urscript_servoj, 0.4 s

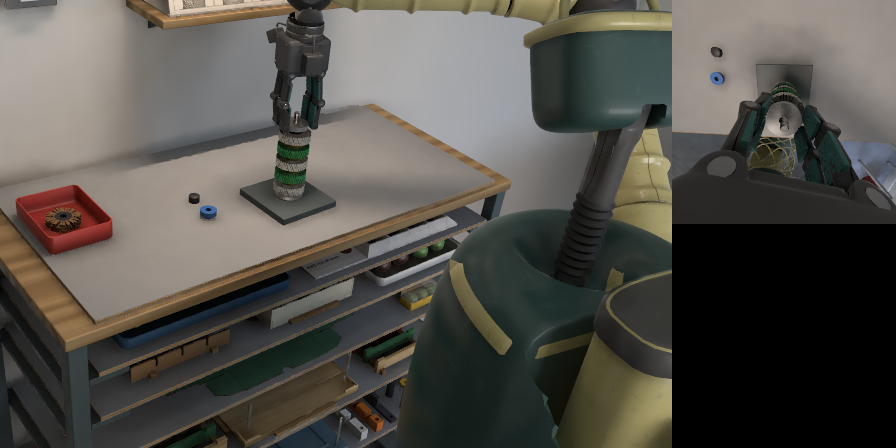R joints 130 20 72 95 -53 -85 68, 673 65 183, 0 0 -100, 0 -100 0, 42. Torso joints 455. Camera -475 659 756, 73 -45 -52, -46 -88 12
servoj([2.2632, 0.3498, 1.2559, 1.6630, -0.9325, -1.4876, 1.1824])
rq_move(160)
set_torso([0.455])

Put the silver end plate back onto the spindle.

servoj([2.2664, 0.3521, 1.2552, 1.6637, -0.9273, -1.4893, 1.1808])
rq_move(178)
